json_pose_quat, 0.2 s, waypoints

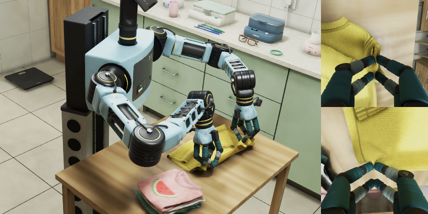R 421 -141 852, 29 -12 -95, 47 88 3, 0, tips 18 -8 129, 19 7 129, -19 4 128, -19 -5 128. L 509 45 866, 19 -8 -98, 84 -50 21, 0, tips 19 9 129, 19 -6 128, -19 -7 129, -19 7 129. Base. Camera 612 -1409 1766, -25 84 -49, 94 32 7
{"right": {"position": [0.421, -0.141, 0.852], "rotation": [0.156, 0.240, 0.958, -0.023], "gripper": 0.000, "thumb": [0.018, -0.008, 0.129], "index": [0.019, 0.007, 0.129], "middle": [-0.019, 0.004, 0.128], "ring": [-0.019, -0.005, 0.128]}, "left": {"position": [0.509, 0.045, 0.866], "rotation": [0.084, 0.865, 0.491, 0.063], "gripper": 0.000, "thumb": [0.019, 0.009, 0.129], "index": [0.019, -0.006, 0.128], "middle": [-0.019, -0.007, 0.129], "ring": [-0.019, 0.007, 0.129]}, "base": [0.000, 0.000, 0.000]}

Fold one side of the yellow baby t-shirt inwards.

{"right": {"position": [0.417, -0.139, 0.852], "rotation": [0.170, 0.240, 0.956, -0.025], "thumb": [0.018, 0.017, 0.113], "index": [0.019, -0.029, 0.100], "middle": [-0.019, -0.029, 0.100], "ring": [-0.019, 0.028, 0.102]}, "left": {"position": [0.503, 0.046, 0.865], "rotation": [0.093, 0.852, 0.510, 0.074], "thumb": [0.019, -0.016, 0.113], "index": [0.019, 0.028, 0.101], "middle": [-0.019, 0.028, 0.101], "ring": [-0.019, -0.028, 0.101]}}
